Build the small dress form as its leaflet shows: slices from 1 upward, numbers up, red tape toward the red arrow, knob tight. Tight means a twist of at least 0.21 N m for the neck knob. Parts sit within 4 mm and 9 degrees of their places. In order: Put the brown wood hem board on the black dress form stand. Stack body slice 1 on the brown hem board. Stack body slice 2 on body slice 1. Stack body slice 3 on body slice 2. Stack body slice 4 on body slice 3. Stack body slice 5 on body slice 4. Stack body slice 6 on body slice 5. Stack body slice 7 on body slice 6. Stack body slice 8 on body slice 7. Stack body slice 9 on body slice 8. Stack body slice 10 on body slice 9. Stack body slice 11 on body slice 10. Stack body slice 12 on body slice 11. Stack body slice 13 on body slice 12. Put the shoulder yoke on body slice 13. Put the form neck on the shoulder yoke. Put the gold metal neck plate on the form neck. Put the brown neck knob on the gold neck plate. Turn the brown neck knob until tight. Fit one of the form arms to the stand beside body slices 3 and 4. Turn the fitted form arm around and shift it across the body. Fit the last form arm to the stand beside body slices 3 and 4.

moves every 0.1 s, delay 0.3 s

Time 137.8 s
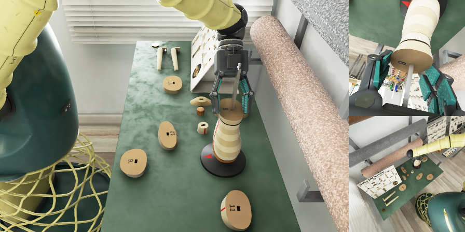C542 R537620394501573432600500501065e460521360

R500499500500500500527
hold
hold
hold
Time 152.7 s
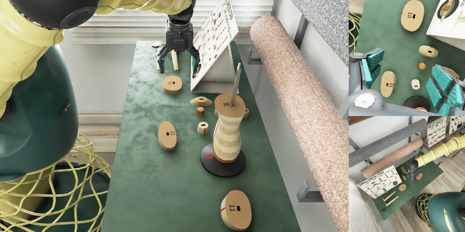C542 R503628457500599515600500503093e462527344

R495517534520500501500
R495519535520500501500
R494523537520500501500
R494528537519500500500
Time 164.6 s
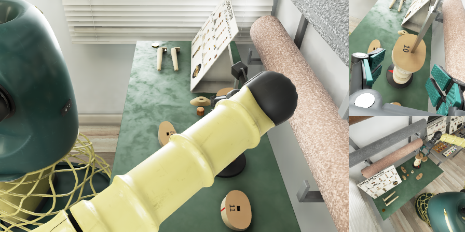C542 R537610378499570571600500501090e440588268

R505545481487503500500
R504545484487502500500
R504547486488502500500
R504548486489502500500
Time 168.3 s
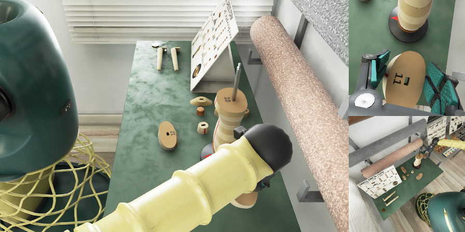C542 R541642357503591541600500494075e438586268

R500448512500498500500
R499448513
R499448513500499500500
R498449515500499500500e508481514
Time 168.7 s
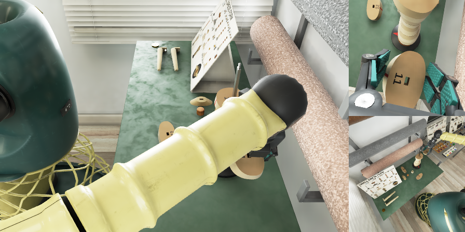C542 R540619361502591541600500496075e439577271

R498451518500498500500
R498454523
R497456527500499500500
R496465536500499500500
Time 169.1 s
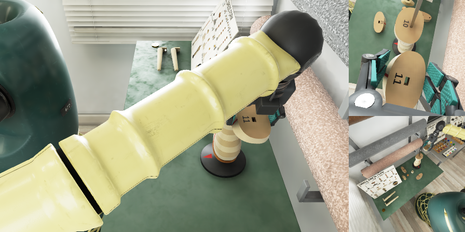C542 R540597366501591541600500498075e442568277

R496476544500498500500
R496490549
R496502549
R496509537
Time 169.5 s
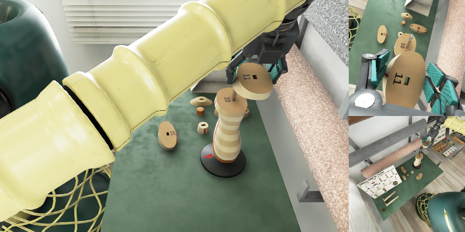C542 R539579378500591541600500500075e446558285

R497511522501500500500
R498510509
R500507502
R500504500
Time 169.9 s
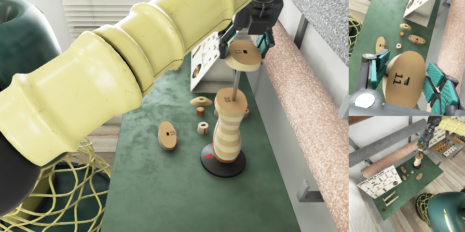C542 R537578397499592540600500501075e452554294

hold
hold
hold
hold
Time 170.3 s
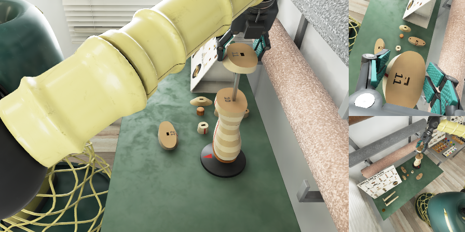C542 R537581400499591541600500501075e453555294

R499500501
R498501501
R499502501
R500502500
R500503500
R499504500
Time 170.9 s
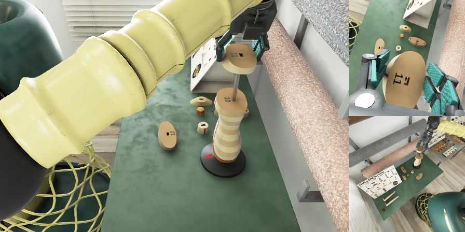C542 R536581400499591541600500501075e453555294

R500504500
R500504500
R500504501
R500503501
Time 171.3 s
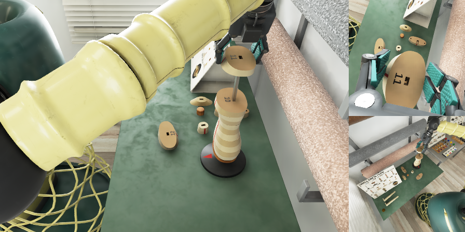C542 R536583400499591541600500501075e453555293

R500503500
R500503500
R500502500
R500502501
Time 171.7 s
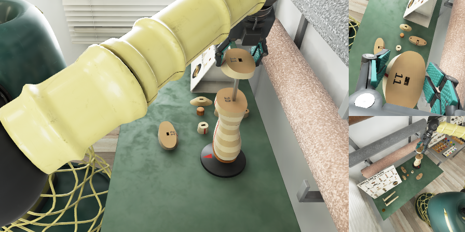C542 R536585400499591541600500501075e453556293

R499503501
R499503500
R499503500
R500504500
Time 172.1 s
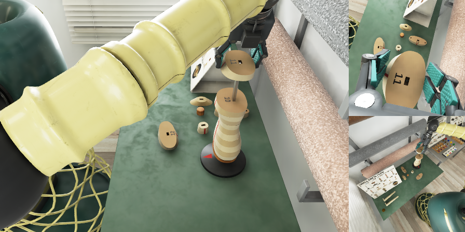C542 R536586400499591541600500501075e453557293

R500505500
R500505500
R499505501
R499504501
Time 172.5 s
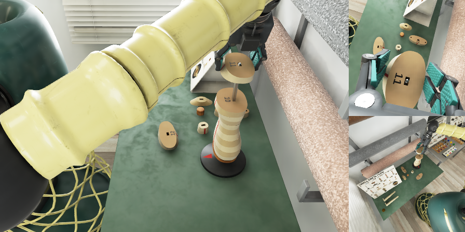C542 R536588400499591541600500501075e453557292

hold
hold
R500500500
hold
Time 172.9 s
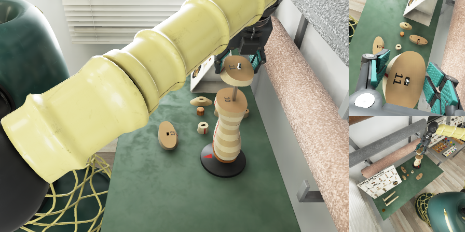C542 R536589400500591541600500501075e453558292

R500502500
R500504501
R500508501
R500512500
R500517500
R500523500
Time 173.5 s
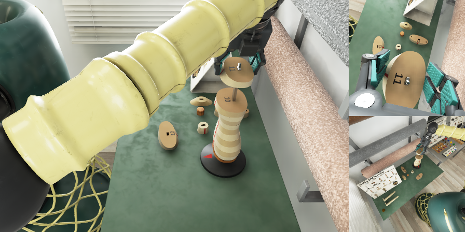C542 R536591400499591541600500501075e453558292

R500525500
R500522501
R499517501
R500512500
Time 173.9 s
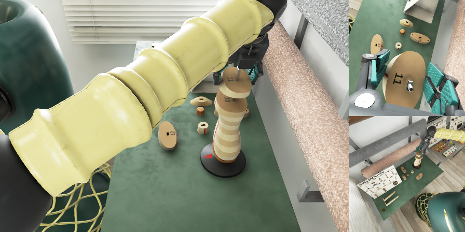C542 R536599400499591541600500501075e454561290

R500508500
R500506500
hold
R500502501
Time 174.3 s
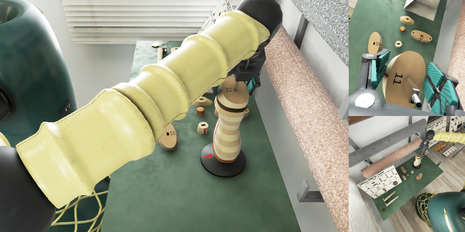C542 R536606400499591541600500501075e455564289

hold
hold
hold
R500500500500500500514
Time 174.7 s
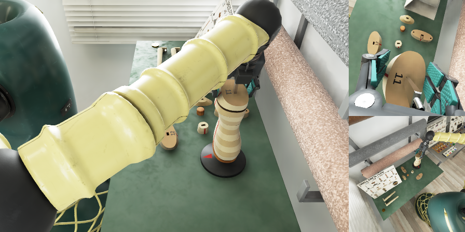C542 R536608400499591541600500501075e455565289

R500500500500500500510
hold
hold
hold
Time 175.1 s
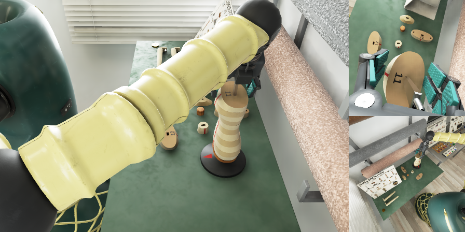C542 R537608400499591541600500501086e455565289

hold
R499493498
R499486494
R500476490
R500468486
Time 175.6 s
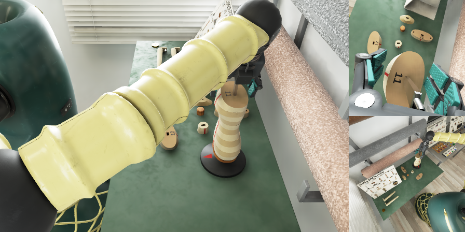C542 R536608400499591541600500501085e455565289

R501459482
R498453480
R490454482497499500500
R478460487493498500500
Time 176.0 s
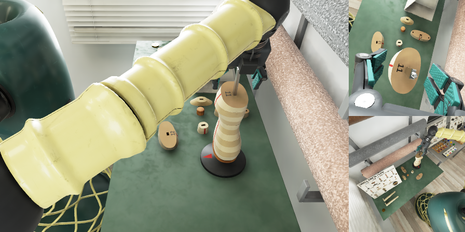C542 R536596394499591541600500501085e452562288

R464476497488497500500
R454494506485497499500
R452511513485496499500
R455522516487496500500
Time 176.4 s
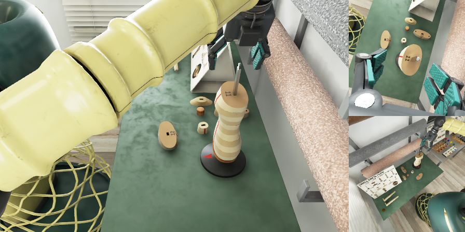C542 R530578387499593536600500503085e446555288

R463533518489497500500
R470539520491497500500
R477544521493497500500
R482546521495498500500
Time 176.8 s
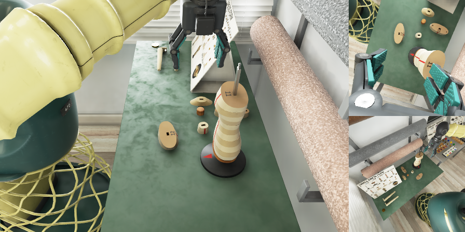C542 R511584393499599516600500508085e440547289

R487548521497498500500
R489549520497498500500
R491550520498498500500
R492549520499498500500e523512512
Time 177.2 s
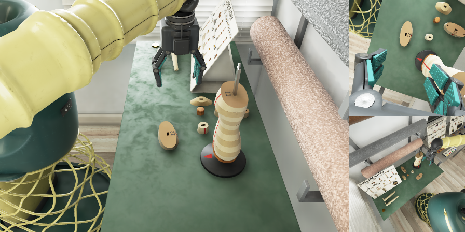C542 R501603402500600506599500511085e443545292

R493550519499499500500e524514513
R494551517499499500500e524513515
R494551516499498499500e524514516
R495550515499498499500e524515517
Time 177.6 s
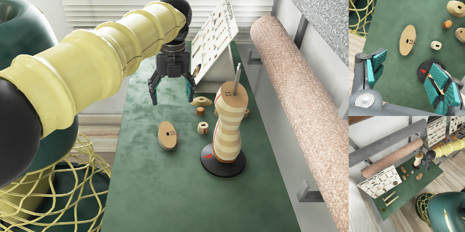C542 R498624410499600503599500514085e452548298

R496551512499499500500e523518516
R497551509
R498545504
R499536501
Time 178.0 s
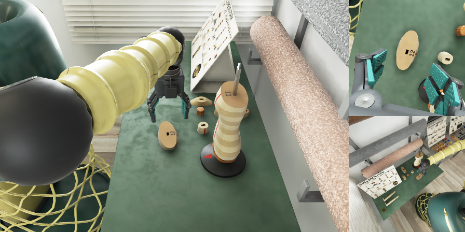C542 R496647417500600500599500516085e463554305

R500526501
R500518501
R500511500
R500506499
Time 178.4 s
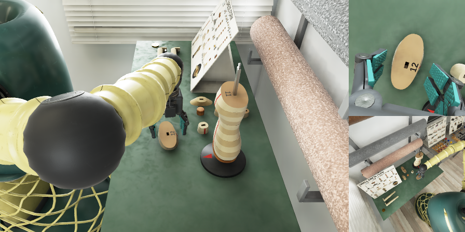C542 R495665419499600500599501516085e470562309

R500503500
hold
hold
hold
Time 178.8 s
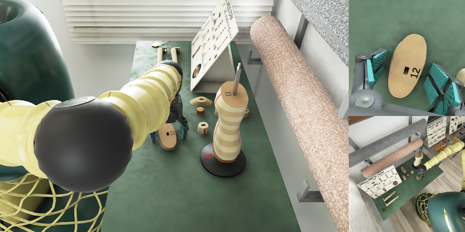C542 R495670419499600500599500516085e472565310

R500500500500500500466
hold
hold
hold
R500500500
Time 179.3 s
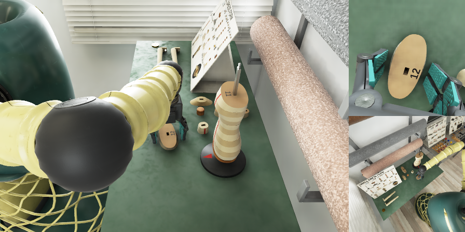C542 R495670419499600500599500516074e473565310

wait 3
R500495500500504500500
R500491500500509500500
R499485500500513500500
R499482501500517500500
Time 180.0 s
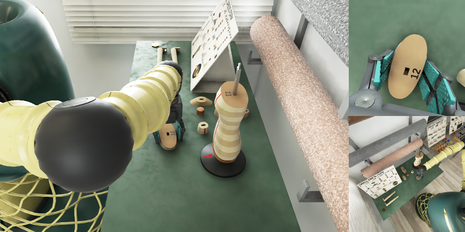C542 R495670419499600500599500516063e472565310

R500477501499519500500
R500473500499519500500
R501471500500519500500
R501471500500520500500e488484497
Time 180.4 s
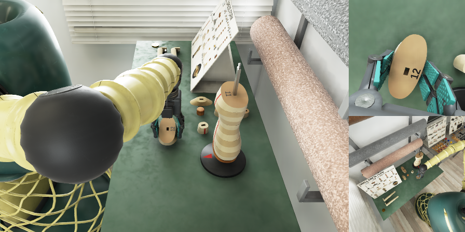C542 R495663419500600501600500494063e470560310

R502472499500520500500e488484498
R502473499500519500500
R502472499500519500500
R502473499500519500500
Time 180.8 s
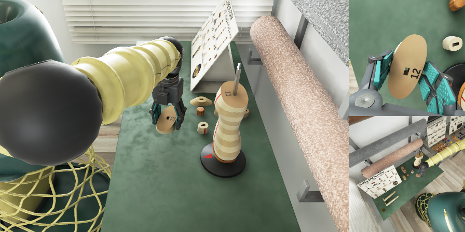C542 R495651419500600500594500465063e465552310

R503472498500519500500
R503472498500519500500
R503472498500519501500
R503472499500519501500
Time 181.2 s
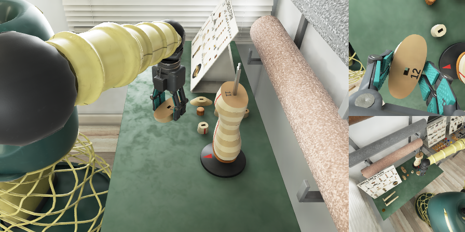C542 R496639418500600500580500440063e459544310

R503472499500519500500
R503473498500519500500
R503472498500519500500
R503472498499519500500
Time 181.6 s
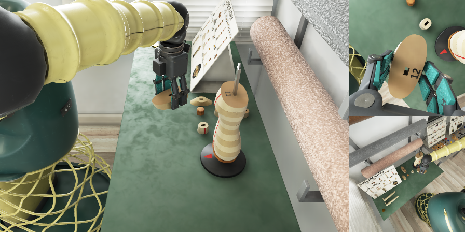C542 R497627417500600501559501419063e452537310

R503473498499519500500
R504473498500519500500
R504473498500519500500
R504472498500520500500
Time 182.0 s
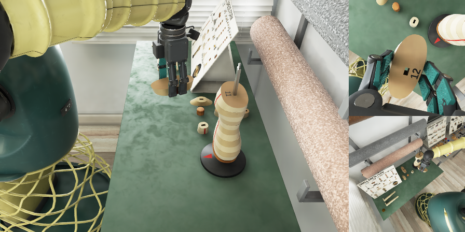C542 R499615416500600500534500406063e445529312

R505472499500520500500
R506473498500519500500
R507474496499519500500
R508473496499519500500
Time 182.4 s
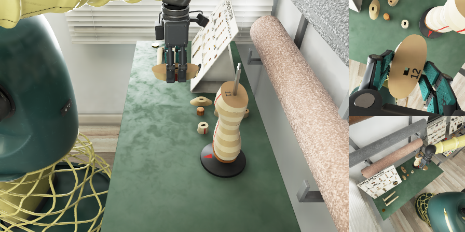C542 R500603415500600501505501400063e439522314

R509474496500519500500
R511475495500519500500
R513476493500519499500
R514477493499519500500e494493507
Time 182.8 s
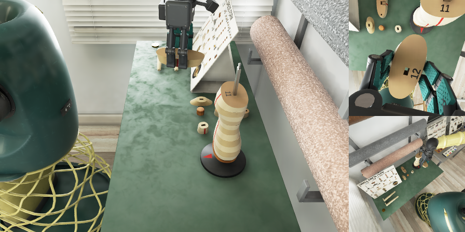C542 R504591414500600500476500403063e433516318

R516479492499519500500e504503500
R519482491500519500500e507505498
R521486489500519500500e504501503
R522489489500519500500
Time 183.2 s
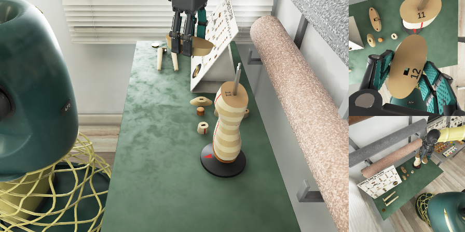C542 R509581410500600500449500414063e429512321

R524493489500519499500
R525497487499520499500
R524499487499519500500
R524500488500519500500
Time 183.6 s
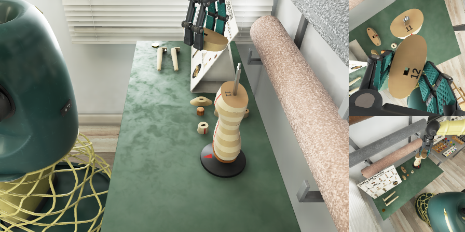C542 R518575406500600500427500432063e431513322

R525502488500519499500
R524505488500519499500
R520509490499519499500e513508499
R515513493499519500500e513510495
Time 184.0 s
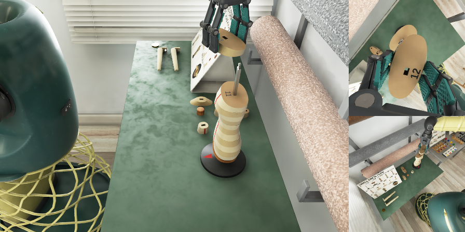C542 R529575400500600500410500456063e433512327

R509514495500518500500e507504499
R503512499500516500500e500499504
R500508501500512499500
R500505500500508499500
